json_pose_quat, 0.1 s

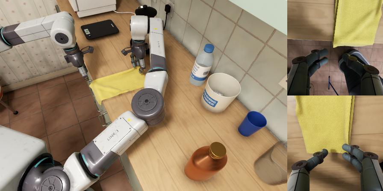R 745 -284 51, 0 0 -100, 71 71 0, 33, tips 0 -26 146, 12 24 147, -12 25 146. L 591 -66 73, 9 -9 -99, -71 -71 0, 33, tips 0 26 146, 12 -24 146, -12 -24 146. Camera 89 -501 700, 59 16 -79, 31 -95 3
{"right": {"position": [0.745, -0.284, 0.051], "rotation": [0.001, -0.383, -0.924, 0.002], "gripper": 0.033, "thumb": [0.000, -0.026, 0.146], "index": [0.012, 0.024, 0.147], "middle": [-0.012, 0.025, 0.146]}, "left": {"position": [0.591, -0.066, 0.073], "rotation": [0.022, 0.922, -0.382, 0.058], "gripper": 0.033, "thumb": [0.000, 0.026, 0.146], "index": [0.012, -0.024, 0.146], "middle": [-0.012, -0.024, 0.146]}}

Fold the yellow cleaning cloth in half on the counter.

{"right": {"position": [0.728, -0.299, 0.043], "rotation": [0.002, -0.383, -0.924, 0.002]}, "left": {"position": [0.577, -0.051, 0.091], "rotation": [0.048, 0.916, -0.380, 0.117], "gripper": 0.034, "index": [0.012, -0.025, 0.146], "middle": [-0.012, -0.024, 0.147]}}
